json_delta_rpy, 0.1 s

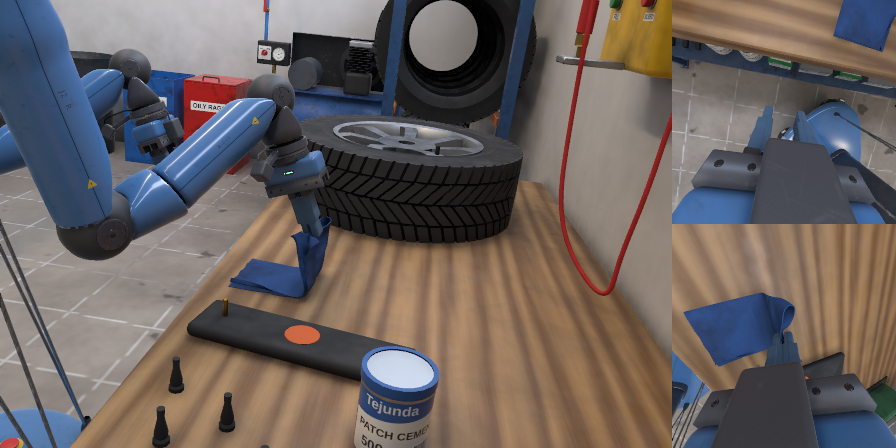R 517 -222 105, 27 -25 -93, 59 -72 37, 3. L 417 97 107, 29 -29 -91, -71 -71 0, 32. Camera -23 -949 454, 59 73 -35, 79 -60 9

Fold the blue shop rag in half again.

{"right": {"position": {"x": -10.0, "y": 11.6, "z": -1.6}, "rotation": {"roll": -2.0, "pitch": -1.9, "yaw": 0.0}, "grip": 0.05}}
